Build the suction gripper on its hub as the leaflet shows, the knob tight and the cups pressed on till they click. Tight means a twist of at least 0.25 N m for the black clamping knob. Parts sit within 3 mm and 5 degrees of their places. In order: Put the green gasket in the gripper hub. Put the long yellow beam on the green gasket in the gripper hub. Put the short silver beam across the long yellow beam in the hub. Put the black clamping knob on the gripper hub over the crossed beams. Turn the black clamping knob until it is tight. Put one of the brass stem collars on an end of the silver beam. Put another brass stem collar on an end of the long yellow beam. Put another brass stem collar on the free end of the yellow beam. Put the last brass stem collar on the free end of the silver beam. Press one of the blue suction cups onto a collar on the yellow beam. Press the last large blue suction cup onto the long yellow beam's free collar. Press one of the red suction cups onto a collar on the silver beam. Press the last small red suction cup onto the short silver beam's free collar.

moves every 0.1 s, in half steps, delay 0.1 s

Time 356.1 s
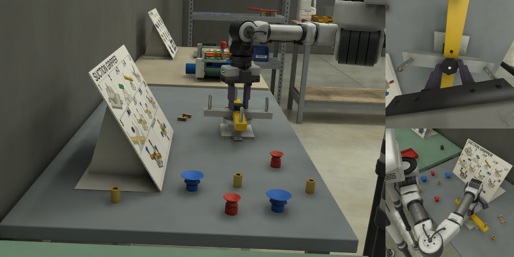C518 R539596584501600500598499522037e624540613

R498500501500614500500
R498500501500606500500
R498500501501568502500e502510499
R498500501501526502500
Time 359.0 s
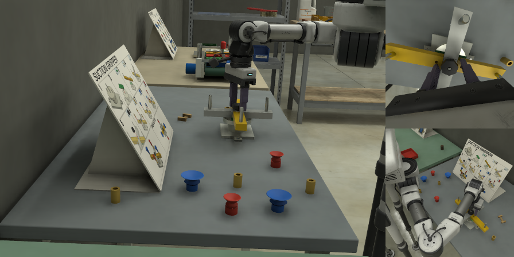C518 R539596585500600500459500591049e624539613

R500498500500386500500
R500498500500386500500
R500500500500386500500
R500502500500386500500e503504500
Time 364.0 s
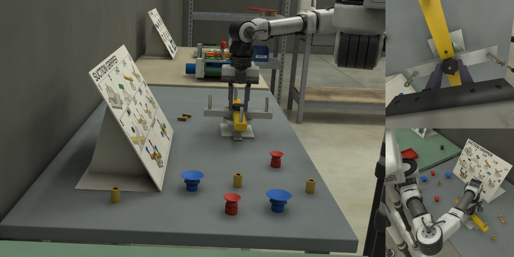C518 R539596584501600500600499492035e624528613

hold
R497500500500502500520
hold
hold
R501498502
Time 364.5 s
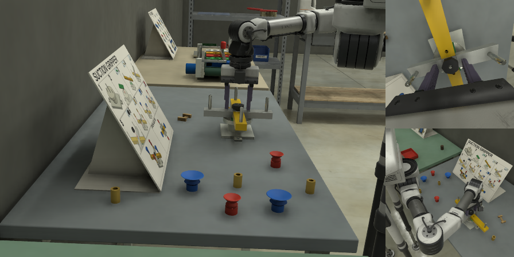C518 R538596584501600500600499491054e623528613

hold
hold
hold
R502486499
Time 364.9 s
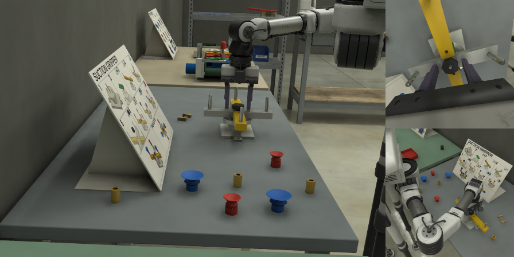C518 R538596584501600500600499491055e624528613

R500470497
R492454486500492500500
R482446471501482502500
R474456454501472502500
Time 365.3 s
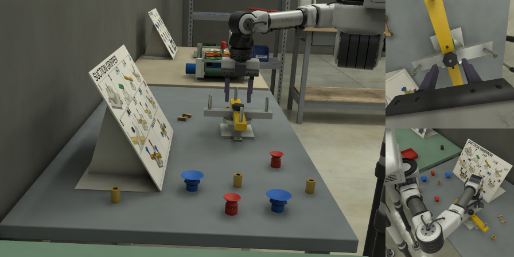C518 R538590583501600500600499493055e623525612

R470476442500464500487
R467490435500462500500
R462494433501462502500
R462494433501462502500
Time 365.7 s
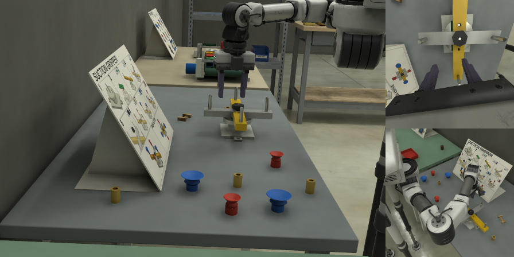C518 R531584570500600501598500520051e612521614

R464494434500460500500
R464494434500460500500e420504499
R465494433501462502500
R464496432501462502500
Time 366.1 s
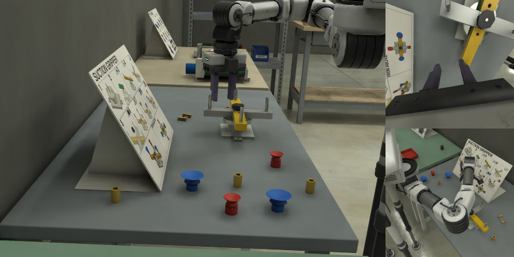C518 R523582556499600502588500547042e595521614

R465496433501462502500
R464498434500462500500
R464496434500462500500
R462496433501462502500
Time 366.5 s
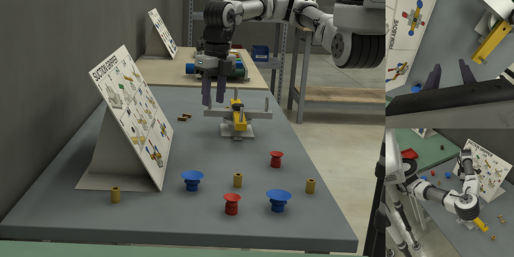C518 R516582542498600502572500570042e578520611

R462496433501462502500
R465498433501462502500
R465496433501462502500e426506461
R465494433503462500500
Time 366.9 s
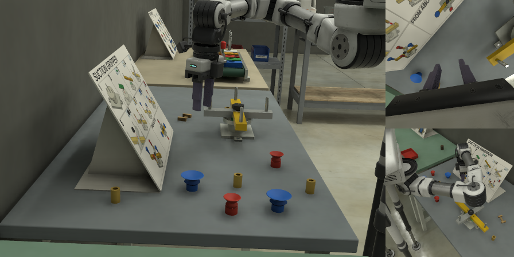C518 R508581528497600503550499587042e561519604

R462494433502462499500
R462494433502462499500
R464496432501462502500
R465498433501462502500
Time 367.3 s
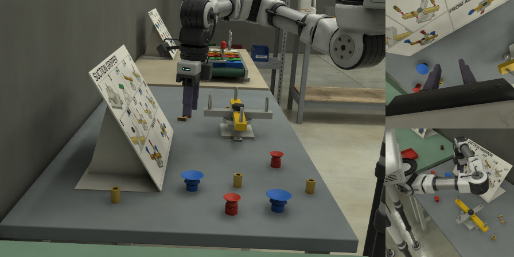C518 R501580515497600503527497596042e545519594

R467498435503462500500
R464498434503462500500
R462496433503462500500
R462494433503462500500
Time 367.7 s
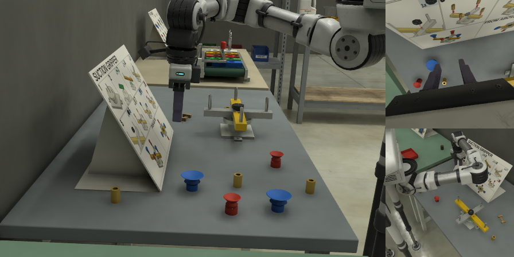C518 R493579499496600504496495600042e534519581

R464492434501462502500
R465494433500462500500
R465494433502462499500
R464494434503462500500
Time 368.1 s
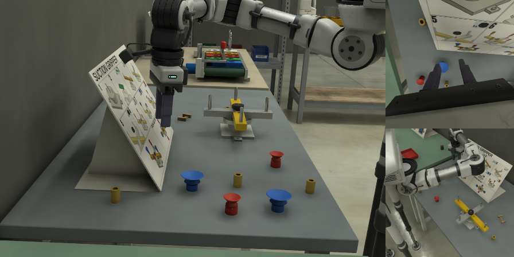C518 R486578487495600505472494596042e524520568

R464494434503462500500
R465494436503462500500
R465496436503462500500
R464498434503462500500
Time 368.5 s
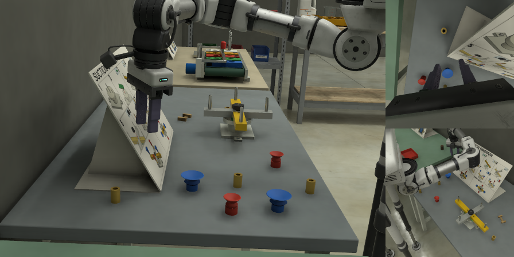C518 R478577472494600506443492582042e518520553

R464498434503462500500
R465498433503462500500
R467498435503462500500
R468500444503462500500
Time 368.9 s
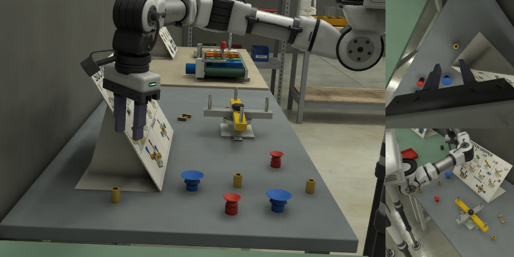C518 R471576458493600506423491563042e514521538

R471506457503462500500
R476514476503462500500
R481520495503462500500
R486528521504462499500
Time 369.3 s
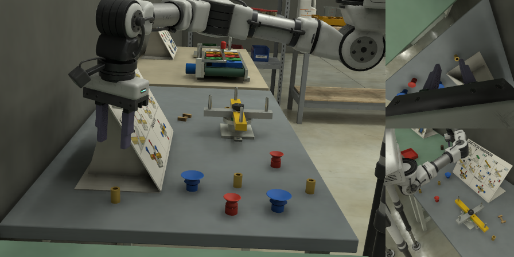C518 R465578450492599507408490538042e513523526

R494540541503462498500
R497552558503464498500
R500560561503466500500
R500564548503476500500e501538547
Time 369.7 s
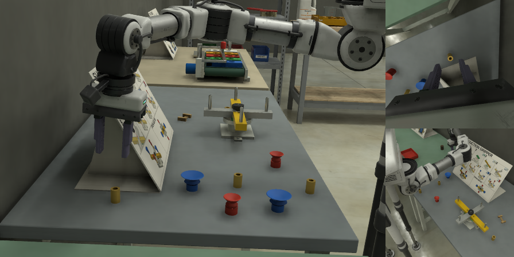C518 R464587459491599507401490512042e513526532

R501564530502486499500e500536526
R500554513e499528508
R501538504500498500500
R502520499
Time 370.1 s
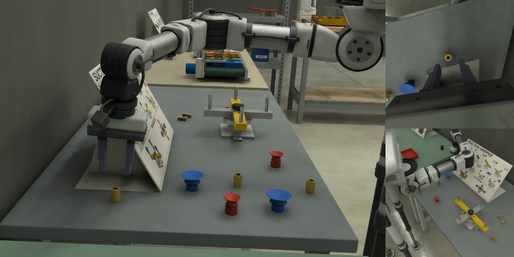C518 R464599465491599507400491503042e513533539

R500506500
hold
hold
R500512500
R500524500
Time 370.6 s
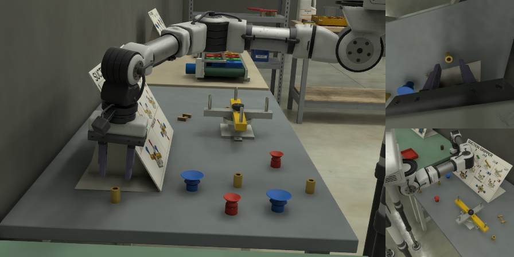C518 R464601465491599507400491502042e513534539

R498538501
R498542501
R500540500
R500530500500500500460
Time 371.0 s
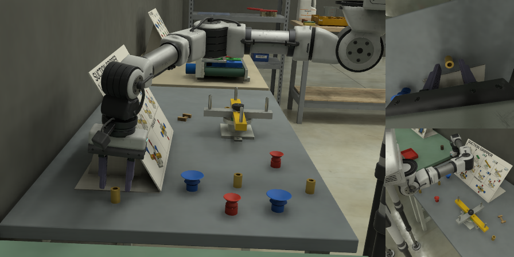C518 R464609465491599507400491502042e513538539

R500518500500500500460
R500508500500500500460
R500502500500500500468
hold
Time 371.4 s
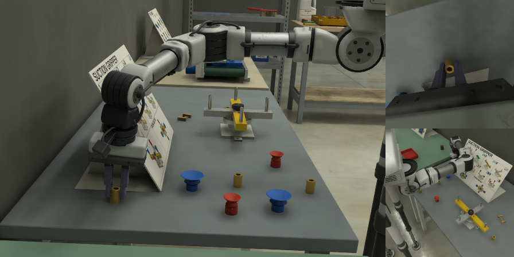C518 R463612465491599507400491502018e513540539

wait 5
R500490500
R502474499
R502452499
R502440499
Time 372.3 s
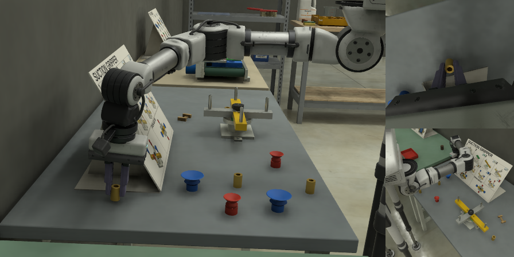C518 R464610465491599507400491502018e513539539

R500446500
R500464500
R500482500
hold
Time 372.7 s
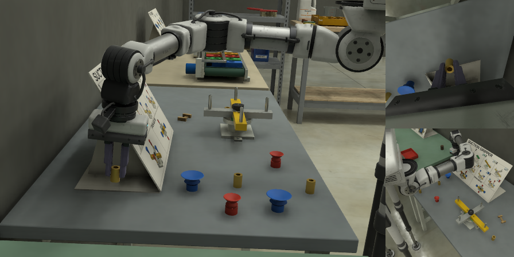C518 R464600465491599507400491502018e513534539

hold
hold
R499486496
R497468490
R497440480
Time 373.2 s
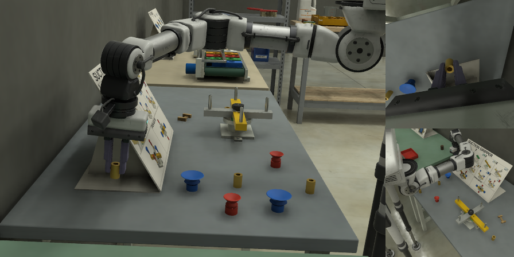C518 R464597464491599507400491502018e513533539

R499416476500502500500
R507400487
R516398508499504498500
R527420545500506497500
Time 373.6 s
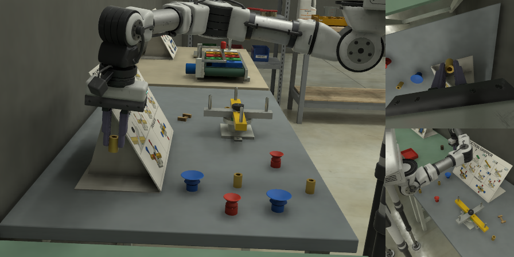C518 R464579461491599507400491503018e513525535

R539448576500506497500
R547476598499506496500e527490606
R547492608499506496500e532500609
R546500607499506496500
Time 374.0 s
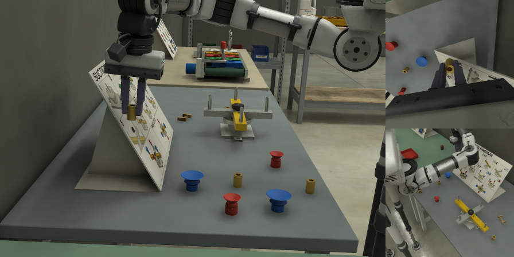C518 R473569477493600507401492508018e517518550

R544500605500506497500
R544500608500506497500
R544498608500506497500
R544500608499506496500
